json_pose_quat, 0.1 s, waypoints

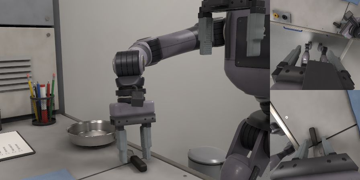R 563 -89 21, 6 16 -99, 95 -31 1, 46. L 460 74 261, 0 0 -100, 0 -100 0, 94. Camera 942 401 278, -61 -78 -17, -79 62 -1
{"right": {"position": [0.563, -0.089, 0.021], "rotation": [0.047, -0.806, -0.586, -0.069], "gripper": 0.046}, "left": {"position": [0.460, 0.074, 0.261], "rotation": [0.000, -1.000, 0.000, 0.000], "gripper": 0.094}}

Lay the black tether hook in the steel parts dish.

{"right": {"position": [0.566, -0.082, 0.018], "rotation": [0.009, -0.800, -0.600, -0.017], "gripper": 0.034}}
